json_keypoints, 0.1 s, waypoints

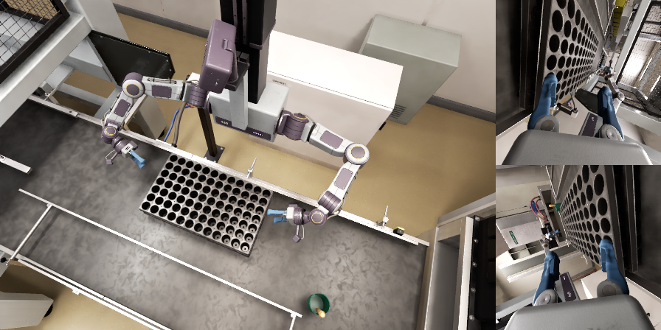R 381 -356 166, 26 88 -39, -1 -40 -92, 61. L 392 260 164, 22 -88 -41, -1 -43 90, 61. Base. Camera 714 279 1266, -41 -16 -90, -37 93 0
{"right": {"points": [349.1, -462.1, 213.0, 381.1, -339.9, 203.4, 380.2, -372.6, 128.9]}, "left": {"points": [365.4, 365.8, 213.8, 391.5, 242.5, 201.0, 392.5, 277.1, 127.4]}, "base": [0.0, 0.0, 0.000]}

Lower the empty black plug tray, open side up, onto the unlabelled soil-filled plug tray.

{"done": true}
